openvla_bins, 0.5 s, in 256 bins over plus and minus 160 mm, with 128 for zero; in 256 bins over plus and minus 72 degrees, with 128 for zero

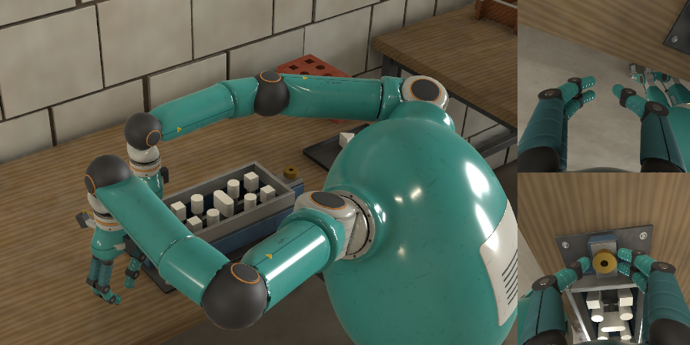R -223 112 1767, -2 81 58, -54 -50 68, 39, tips 0 -28 145, 12 28 147, -12 27 147. L -240 199 1495, -1 82 58, 62 -44 64, 24, tips 0 21 146, 12 -20 146, -12 -20 147. Base. Camera 2059, 2 -82 -58

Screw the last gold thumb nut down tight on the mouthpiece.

128 128 128 130 47 71 78 128 128 128 128 128 128 128 128 128 128 128 128 128 128 128 48 128 128 128 128 128 128 128 128 128 128 128 128
